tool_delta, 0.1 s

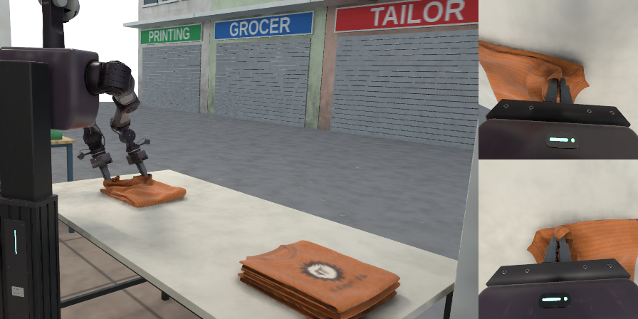R -440 466 2055, 41 91 1, 68 -30 -67, 5. L -576 466 1914, 35 93 -7, -68 30 67, 5. Base. Camera 524, 1 18 98, 100 -5 0

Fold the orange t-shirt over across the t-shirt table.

R497509503500500500495 L501492503500500500495 B505505500
